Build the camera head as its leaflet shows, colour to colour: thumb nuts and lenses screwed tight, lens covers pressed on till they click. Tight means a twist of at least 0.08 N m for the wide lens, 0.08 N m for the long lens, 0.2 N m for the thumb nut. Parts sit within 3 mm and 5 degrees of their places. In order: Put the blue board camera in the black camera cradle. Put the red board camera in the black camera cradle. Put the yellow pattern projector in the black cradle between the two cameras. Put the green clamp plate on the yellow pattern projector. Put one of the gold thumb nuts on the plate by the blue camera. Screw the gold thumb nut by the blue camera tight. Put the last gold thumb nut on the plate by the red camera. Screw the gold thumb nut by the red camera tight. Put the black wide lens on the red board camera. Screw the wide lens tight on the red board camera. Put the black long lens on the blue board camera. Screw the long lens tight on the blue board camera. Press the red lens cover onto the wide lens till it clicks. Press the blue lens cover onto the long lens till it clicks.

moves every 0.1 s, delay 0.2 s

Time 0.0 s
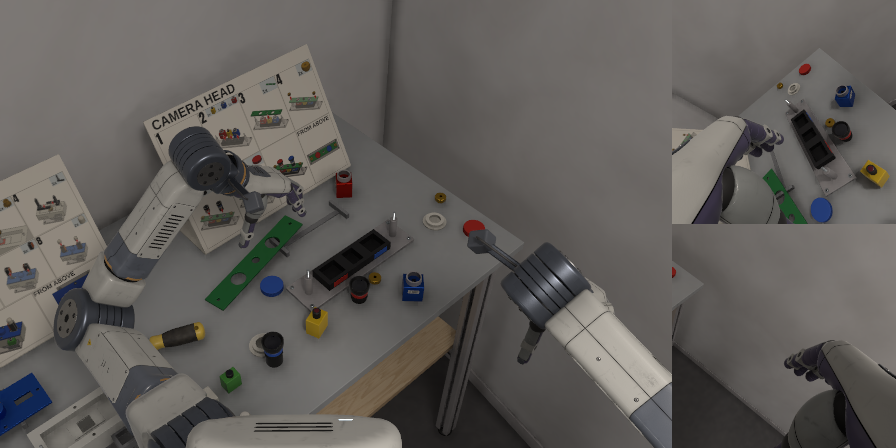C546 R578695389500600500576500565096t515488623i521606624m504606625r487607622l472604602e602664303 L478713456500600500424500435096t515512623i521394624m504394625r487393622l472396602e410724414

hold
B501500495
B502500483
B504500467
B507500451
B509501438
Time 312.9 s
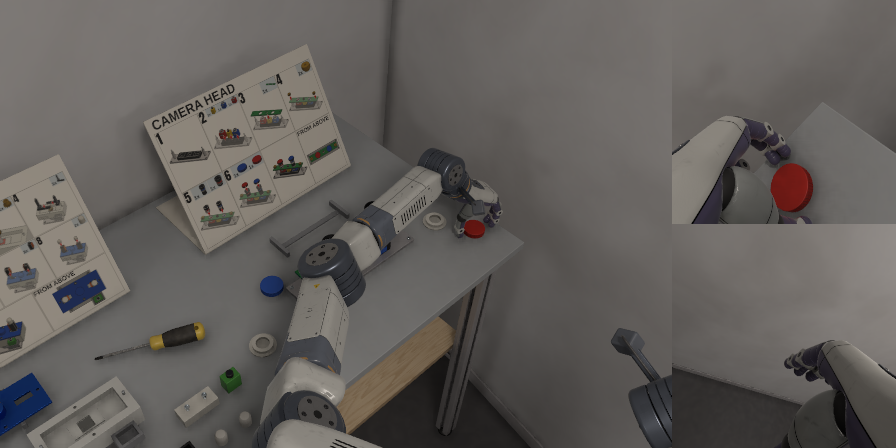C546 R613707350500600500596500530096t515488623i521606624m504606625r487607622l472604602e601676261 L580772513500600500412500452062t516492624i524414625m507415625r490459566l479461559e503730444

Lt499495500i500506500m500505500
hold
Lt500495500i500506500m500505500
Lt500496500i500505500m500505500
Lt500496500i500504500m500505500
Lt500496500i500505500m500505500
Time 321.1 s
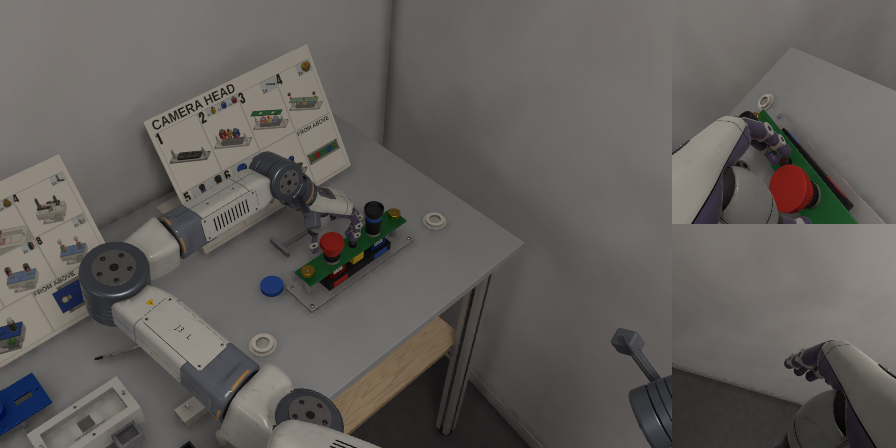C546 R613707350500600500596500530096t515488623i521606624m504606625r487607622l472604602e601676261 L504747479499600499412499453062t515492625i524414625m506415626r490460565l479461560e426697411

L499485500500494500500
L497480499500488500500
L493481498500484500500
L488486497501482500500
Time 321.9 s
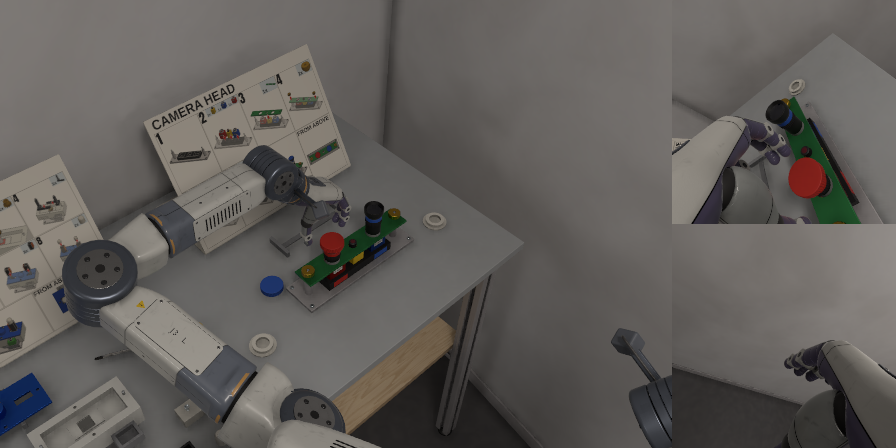C546 R613707350500600500596500530096t515488623i521606624m504606625r487607622l472604602e601676261 L497738478500600500432500426062t515492625i524415625m506415626r490460566l479461560e423686401

L481508496500481500500e495492484
L481509496500482500500e493502488
L481510496500481500500e492507490
L482511496500481500500e493508492
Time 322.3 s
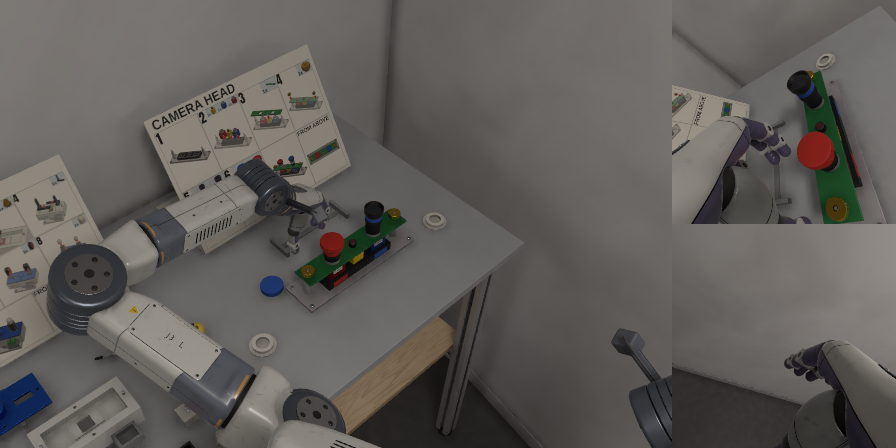C546 R613707350500600500596500530096t515488623i521606624m504606625r487607622l472604602e601676261 L489741476500600500454500411062t515492625i524415625m506415626r490460566l479461560e421683395

L483512496500481501500e493511494
L484513497500481501500e495509496
L484514497500481500500
L485515497500481500500
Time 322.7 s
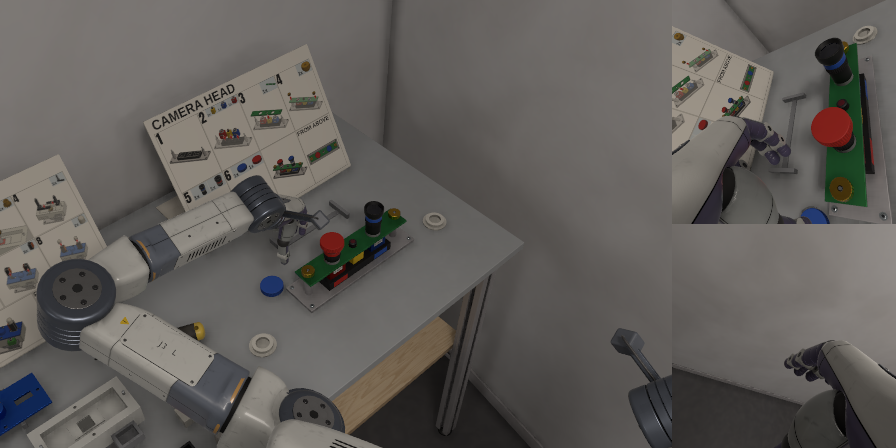C546 R613707350500600500596500530096t515488623i521606624m504606625r487607622l472604602e601676261 L482746474500600500479500402062t515492625i524415625m506415626r490460566l479461560e419686392

L486515497500481500500
L487516497500481501500
L488518498500481500500
L490519498500482500500
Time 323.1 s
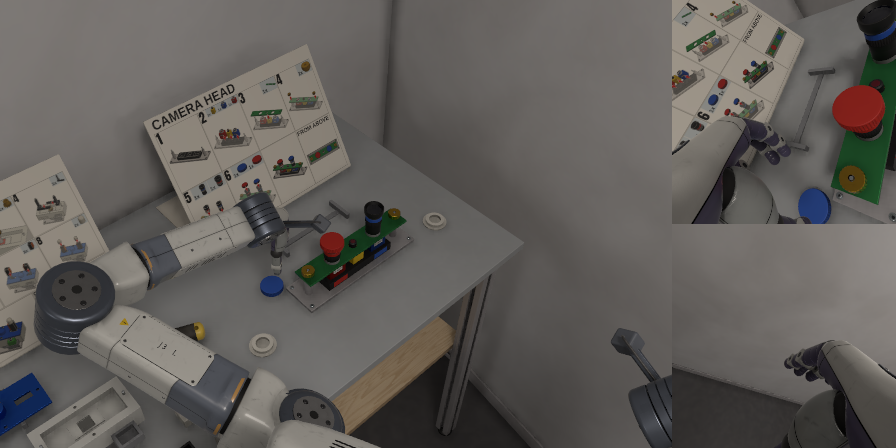C546 R613707350500600500596500530096t515488623i521606624m504606625r487607622l472604602e601676261 L476753473500600500508500400062t515492625i524415625m506415626r490460566l479461560e419685392

L492519499500482500500
L495515499500485501500
L499509499
hold
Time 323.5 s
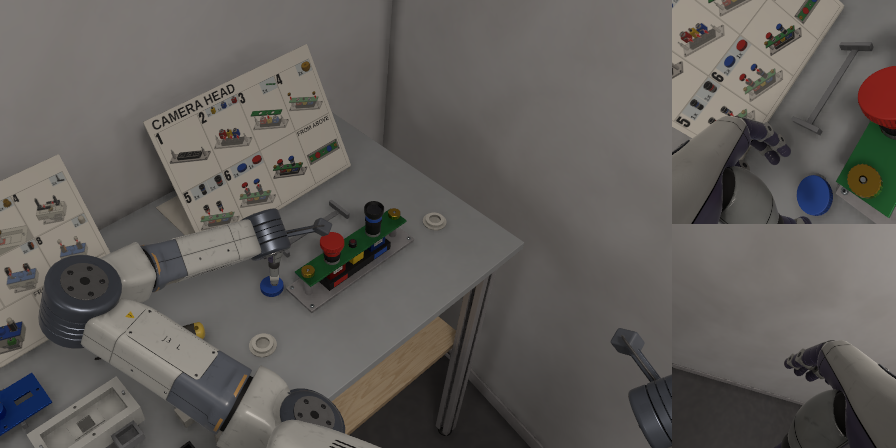C546 R613707350500600500596500530096t515488623i521606624m504606625r487607622l472604602e601676261 L473759473500600500530500405062t515492625i524415625m506415626r490460566l479461560e420686395

L500500500
hold
L500501500
L500508500
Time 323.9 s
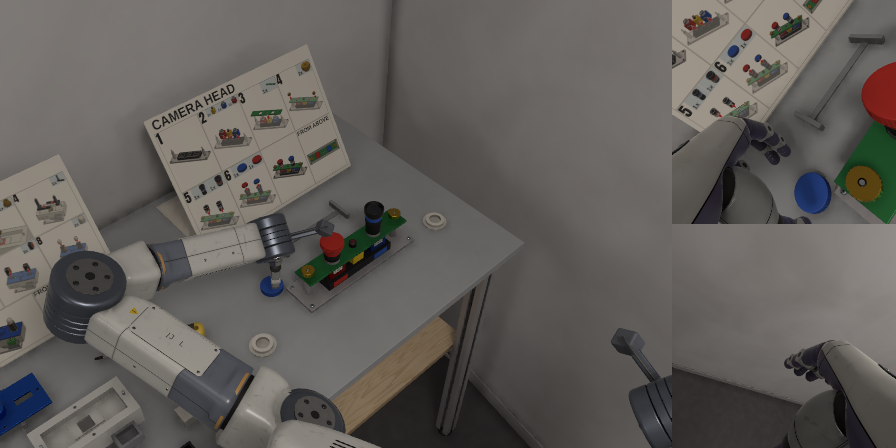C546 R613707350500600500596500530096t515488623i521606624m504606625r487607622l472604602e601676262 L473760473500600500531500405062t515492625i524415625m506415626r490460566l479461560e421686396

L500517500499500499500
L500523501
L500524501
L500520500
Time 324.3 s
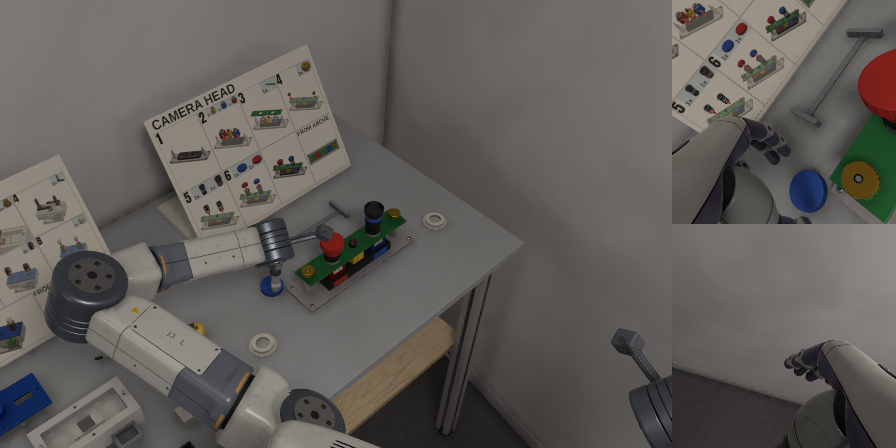C546 R613707350500600500596500530096t515488623i521606624m504606625r487607622l472604602e601676261 L473765473501600499531499405062t515492625i524415625m506415626r490460566l479461560e421688398

L500516499
L500509500
L500504500
hold
